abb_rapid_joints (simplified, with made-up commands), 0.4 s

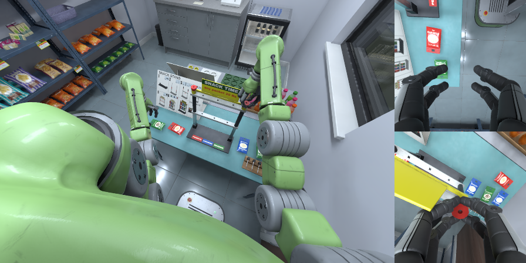R joints -19 39 60 11 56 -143 134, 617 -13 414, -1 0 -100, 51 -86 0, 0, tips 19 -5 144, 18 6 145, -18 8 145, -18 -8 145. L joints 40 -17 82 46 57 -144 18, 405 463 288, 0 0 -100, -100 0 0, 45, tips 18 31 146, 18 -30 146, -18 -30 146, -18 30 146. Torso joints 827. Base. Camera 97 29 908, 47 21 -86, 40 -92 0
T_ROB_R: MoveAbsJ [-19.0,39.4,59.9,10.8,56.2,-143.0,134.3], v10, fine, tool0;
T_ROB_R: g_MoveTo 0.0;
T_ROB_R: Set_thumb [19.5,-5.1,144.1];
T_ROB_R: Set_index [18.4,6.3,144.9];
T_ROB_R: Set_middle [-18.4,8.5,144.7];
T_ROB_R: Set_ring [-18.4,-7.7,145.3];
T_ROB_L: MoveAbsJ [39.5,-17.1,82.2,45.9,57.1,-144.0,17.7], v10, fine, tool0;
T_ROB_L: g_MoveTo 45.5;
T_ROB_L: Set_thumb [18.5,31.1,146.0];
T_ROB_L: Set_index [18.4,-30.4,146.2];
T_ROB_L: Set_middle [-18.4,-30.2,146.4];
T_ROB_L: Set_ring [-18.4,30.0,146.2];
Set_torso [827.3];
Set_base [0.0,0.0,0.0];

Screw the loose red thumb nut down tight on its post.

T_ROB_R: MoveAbsJ [-19.0,39.5,59.9,10.7,56.2,-143.0,134.4], v10, fine, tool0;
T_ROB_R: g_MoveTo 46.2;
T_ROB_R: Set_thumb [17.9,-31.0,146.6];
T_ROB_R: Set_index [18.4,33.4,146.9];
T_ROB_R: Set_middle [-18.4,33.3,146.6];
T_ROB_R: Set_ring [-18.4,-30.9,146.2];
T_ROB_L: MoveAbsJ [39.5,-17.1,82.3,46.0,57.1,-144.0,17.7], v10, fine, tool0;
T_ROB_L: g_MoveTo 45.1;
T_ROB_L: Set_thumb [18.4,30.9,146.0];
T_ROB_L: Set_index [18.4,-30.1,146.2];
T_ROB_L: Set_middle [-18.4,-30.3,146.3];
T_ROB_L: Set_ring [-18.4,29.4,146.0];
Set_base [0.1,0.1,0.0];
